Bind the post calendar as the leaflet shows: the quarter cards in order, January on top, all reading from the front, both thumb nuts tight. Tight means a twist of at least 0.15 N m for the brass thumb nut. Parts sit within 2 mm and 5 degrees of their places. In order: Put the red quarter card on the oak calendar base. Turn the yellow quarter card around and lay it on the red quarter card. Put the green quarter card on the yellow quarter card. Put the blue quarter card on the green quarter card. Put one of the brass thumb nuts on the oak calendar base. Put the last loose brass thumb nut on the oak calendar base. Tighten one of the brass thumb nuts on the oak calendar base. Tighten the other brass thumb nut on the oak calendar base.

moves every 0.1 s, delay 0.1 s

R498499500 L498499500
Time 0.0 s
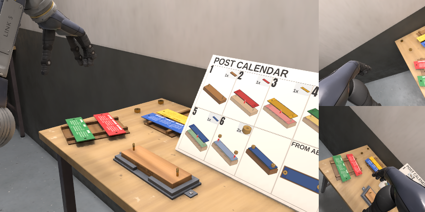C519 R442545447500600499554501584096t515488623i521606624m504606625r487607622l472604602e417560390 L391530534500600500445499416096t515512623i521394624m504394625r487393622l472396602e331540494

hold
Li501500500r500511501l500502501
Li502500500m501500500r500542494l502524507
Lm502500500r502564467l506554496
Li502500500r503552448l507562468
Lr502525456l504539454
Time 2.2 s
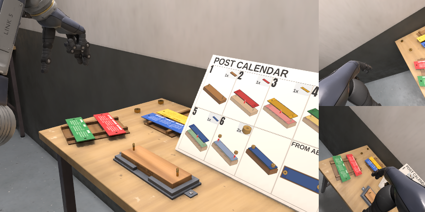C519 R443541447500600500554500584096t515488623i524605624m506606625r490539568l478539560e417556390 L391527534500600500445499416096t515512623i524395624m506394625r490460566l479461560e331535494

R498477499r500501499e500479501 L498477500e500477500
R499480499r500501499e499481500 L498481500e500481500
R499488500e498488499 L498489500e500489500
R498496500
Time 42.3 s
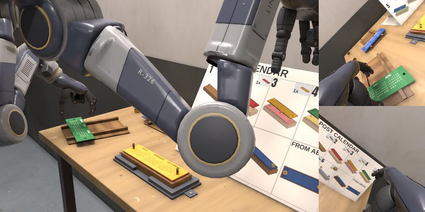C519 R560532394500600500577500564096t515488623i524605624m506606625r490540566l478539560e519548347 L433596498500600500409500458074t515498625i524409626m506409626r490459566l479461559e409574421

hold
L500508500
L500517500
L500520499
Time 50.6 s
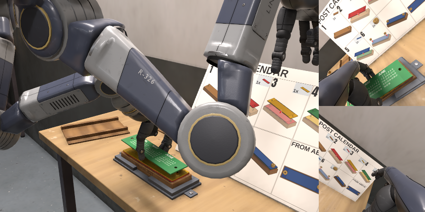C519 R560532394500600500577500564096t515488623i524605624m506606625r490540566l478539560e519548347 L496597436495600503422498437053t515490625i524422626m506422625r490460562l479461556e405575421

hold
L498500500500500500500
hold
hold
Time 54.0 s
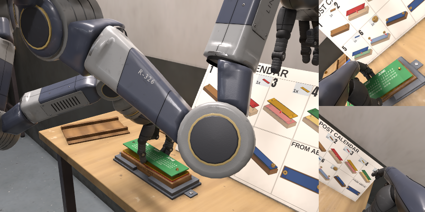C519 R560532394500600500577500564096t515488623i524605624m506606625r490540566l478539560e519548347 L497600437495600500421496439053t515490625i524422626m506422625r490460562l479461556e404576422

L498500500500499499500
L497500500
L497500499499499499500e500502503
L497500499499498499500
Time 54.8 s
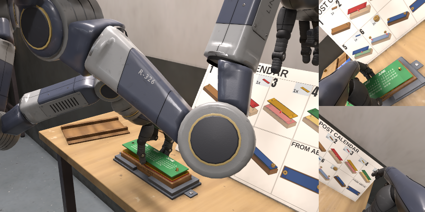C519 R560532394500600500577501564096t515488623i524605624m506606625r490540566l478539560e519548347 L497601437497600498422496437053t515490625i524422626m506422625r490460562l479461556e403577424

L499503500500501499500
L499503500
hold
hold
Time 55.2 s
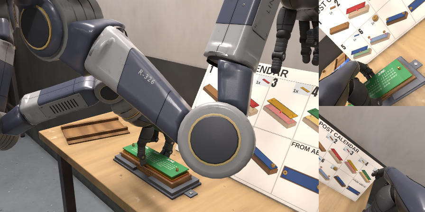C519 R560532394500600500577500564096t515488623i524605624m506606625r490540566l478539560e519548347 L497602437498600498422497438053t515490625i524422626m506422625r490460562l479461556e403578424

hold
L498499500t501498500i500501500m500501500
Lt501500500i500500501m500501500
L498498501t500502500i500498500m500498500
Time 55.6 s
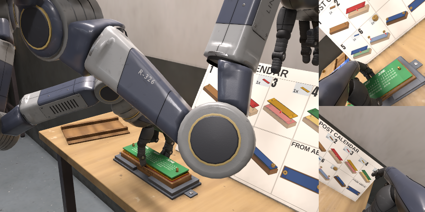C519 R560532394500600500577501564096t515488623i524605624m506606625r490540566l478539560e519548347 L497602437498600498422497438054t516490625i524421626m506422625r490460562l479461556e403578424

L499496501t499503500i500497500m500497500
L499488500t499504500i500496499m500496500
L497480502t500507500i500490500m500490500r500500501l500500501
L488479513t500506500i500490500m500489500r500500502l500500502
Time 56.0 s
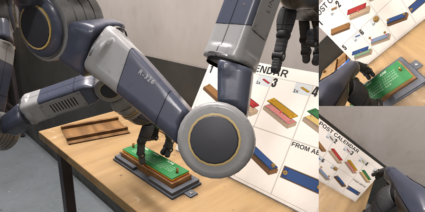C519 R560532394500600500577501564096t515488623i524605624m506606625r490540566l478539560e519548347 L497598437498600498422497438060t515494625i524418626m506419625r490460562l479461556e404576422

L478482525t500503500e494507509
L470489533r500500502l500500502e487514519
L465495537500499500500r500500502e482516526
L464498539e480517533
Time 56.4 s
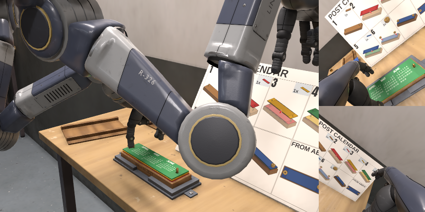C519 R560532394500600500577501564096t515488623i524605624m506606625r490540566l478539560e519548347 L485592450498600498422497437074t515498625i524409626m507409625r490460565l479461559e398581430

L467498539e482516537
L476499529501500500500e487511531
L485500517e492507521
L488500511e494505517
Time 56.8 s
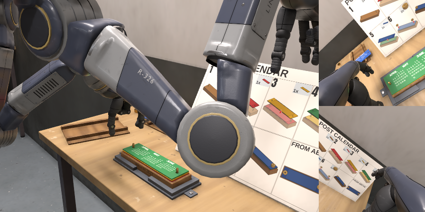C519 R560532394500600499577501564096t515488623i524605624m506606625r490540566l478539560e519548347 L474591463499600499422498437074t515498625i524409626m507409625r490460566l478461559e392587444

L489500510e494504520
L489501511500499500500
L488501511e493504525
L488501512e492502518
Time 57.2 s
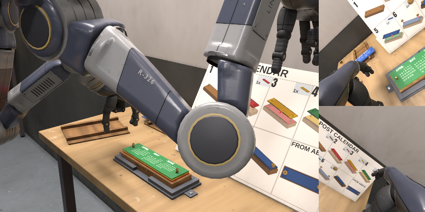C519 R560532394500600500577500564096t515488623i524605624m506606625r490540566l478539560e519548347 L471592467499600499423498437074t515498625i524409626m507409625r490460566l478461559e389589455

L486499521
L481500533
L481501544501499500500e491494474
L490501550e505501503
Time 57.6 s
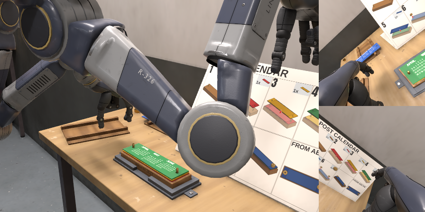C519 R560532394500600500577500564096t515488623i524605624m506606625r490540566l478539560e519548347 L464592481499600499423498436074t515498625i524409626m507409625r490460566l478461559e384587447

L507500549501498499500e517509537
L525499542
L537500533
L544501523501499500500
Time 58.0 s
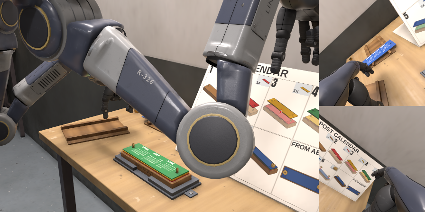C519 R560532394500600499577501564096t515488623i524605624m506606625r490540566l478539560e519548347 L473592499499600499424499435074t515498625i524409626m506409625r490460566l478461559e393589473

L548502517
L549501517500499499500
L547501517
L544502515500499499500
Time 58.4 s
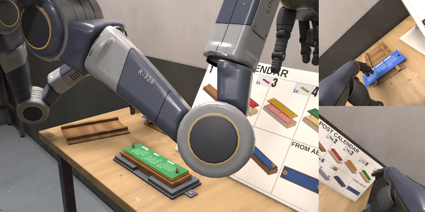C519 R560532394500600500577500564096t515488623i524605624m506606625r490540566l478539560e519548347 L492593507499600500425499434074t515498625i524409626m506409625r490460566l478461559e407582495

L533506511
L518511505
L506511500
L500506499
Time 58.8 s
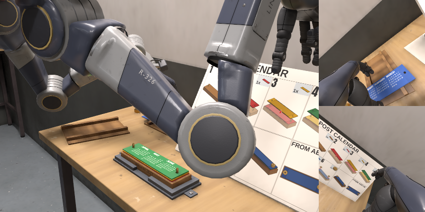C519 R560532394500600499577501564096t515488623i524605624m506606625r490540566l478539560e519548347 L504596511499600499425499434074t515498625i524409626m506408625r490460566l478461559e413579498

hold
L498500500
hold
L499504501
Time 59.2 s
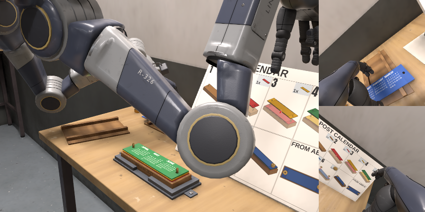C519 R560532394500600500577500564096t515488623i524605624m506606625r490540566l478539560e519548347 L504597510499600500425499434074t515498625i524409626m506408625r490460566l478461559e413579498

L500511501
L500516501500500499500
L499518501
L498516501e494502498
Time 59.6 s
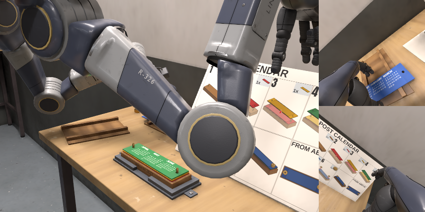C519 R560532394500600500577501564096t515488623i524605624m506606625r490540566l478539560e519548347 L505602511500600500425500434074t515498625i524409626m506408625r490460566l478461559e411581496

L498513500
L499509500
hold
hold
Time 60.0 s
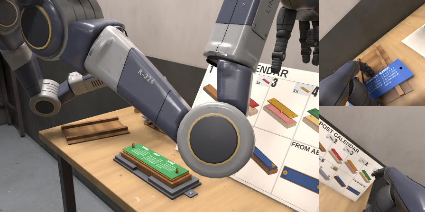C519 R560532394500600500577500564096t515488623i524605624m506606625r490540566l478539560e518548347 L505608511500600500425500434074t515498625i524409626m506408625r490460566l478461559e410581495

hold
Lt500496500i500503500m500505500
hold
L499498500m500505500
Lt500497500i500503500m500505500
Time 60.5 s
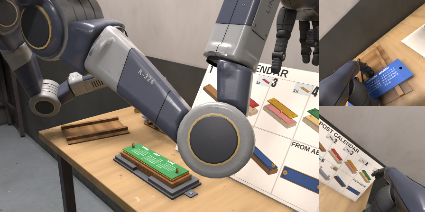C519 R560532394500600500577501564096t515488623i524605624m506606625r490540566l478539560e518548347 L505607511500600500425500434067t515494625i524412626m506413625r490460566l478461559e410581495

Lt500497500m500505500
Lt500497500m500505500
Lt500496500i500503500m500505500
Lm500505500
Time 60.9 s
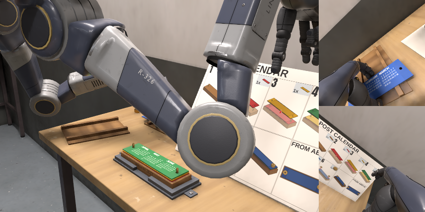C519 R560532394500600500577501564096t515488623i524605624m506606625r490540566l478539560e518548347 L505607511500600500425500434059t515491625i524414626m506419625r490460566l478461559e410581495

L498500500t500496500i500503500m500505500
Lt500501500i500504500m500501500
hold
Li500504500m500499500
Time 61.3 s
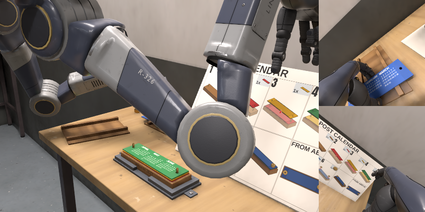C519 R560532394500600500577500564096t515488623i524605624m506606625r490540566l478539560e518548347 L505607511500600500425500434056t515491625i524419626m506421626r490460566l478461559e410581495

Li500505500
L499499500i500506500
L499498500i500506500
L499495500t500497500i500502500m500502500
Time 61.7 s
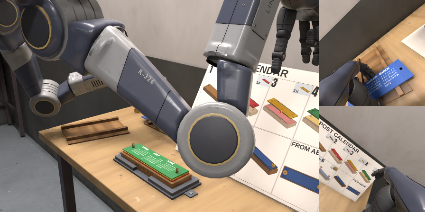C519 R560532394500600500577501564096t515488623i524605624m506606625r490540566l478539560e518548347 L505607511500600500425500434055t515492625i524423626m506420626r490460566l478461559e410581495

L498487500t500495499i500500499r500500498l500500499
L497479500t500494499i500501499m500503499r500500497l500500498
L496472497t501495500i500503499
L493470490r499499498l501500498
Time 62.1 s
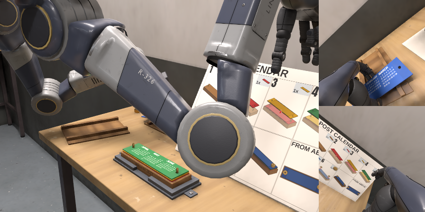C519 R560532394500600500577501564096t515488623i524605624m506606625r490540566l478539560e518548347 L505601511500600500425500434053t515490624i524422625m506422625r491460564l478461558e412580497

L484477477
L476487465501500501500
L472494458e491509486
L471499455
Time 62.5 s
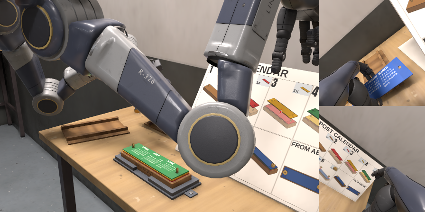C519 R560532394500600500577501564096t515488623i524605624m506606625r490540566l478539560e518548347 L496592497500600501425500434053t515491624i524423625m506422625r490459562l479460556e410582493

L473503454500500501500
L475504453
L480502452501501502500
L487500450
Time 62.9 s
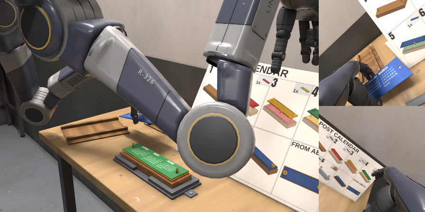C519 R560532394500600500577501564096t515488623i524605624m506606625r490540566l478539560e519548347 L486593476499600502425500434053t515491624i524423625m506422625r490459562l479460556e407586484

L495500449501501502500
L502501450502501502500
L510500451502501502500e546486496
L516500452501500502500e545486485
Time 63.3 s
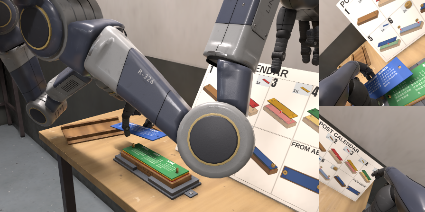C519 R560532394500600499577501564096t515488623i524605624m506606625r490540566l478539560e519548347 L487593454496600505424500435053t515491624i524423625m506422625r490459562l479460556e421582483

L519499456501500502500e534490470
L518500461501501502500e524493467
L512502472e515495478
L506503485500501500500
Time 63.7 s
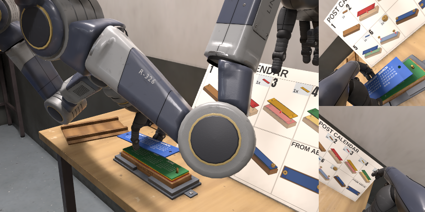C519 R560532394500600500577501564096t515488623i524605624m506606625r490540566l478539560e519548347 L495594437493600507424499435053t515491624i524423625m506422625r490459562l479460556e433578471

L502502495
hold
hold
hold
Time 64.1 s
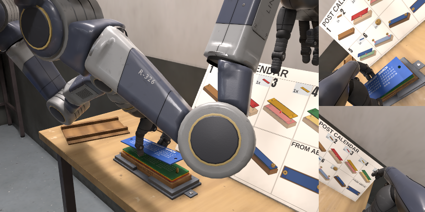C519 R560532394500600499577501564096t515488623i524605624m506606625r490540566l478539560e519548347 L495594436493600507424499435053t515491624i524423625m506422625r490459562l479460556e434578470

L500500499502500501500e499501492
L501502500505501504500e498502483
L501503500506501505500e498503480
L501503500506500505500e497502480
